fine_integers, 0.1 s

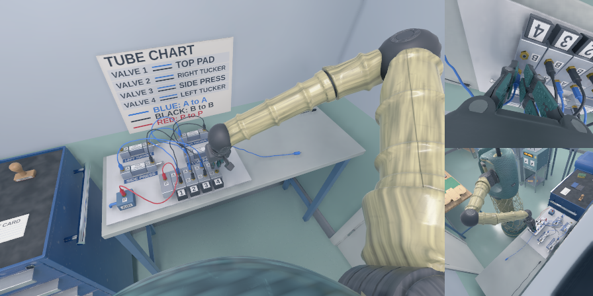R 659 -165 93, 37 1 -93, -4 100 0, 14. Base. Head -18 47. Camera 127 -25 764, 65 -21 -73, -31 -95 0
65932,-16495,9336,-512,27588,49,1371,0,0,0,-3139,8204

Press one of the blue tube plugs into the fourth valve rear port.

65849,-16507,8287,-509,27593,70,0,-7,0,1,-3135,8205
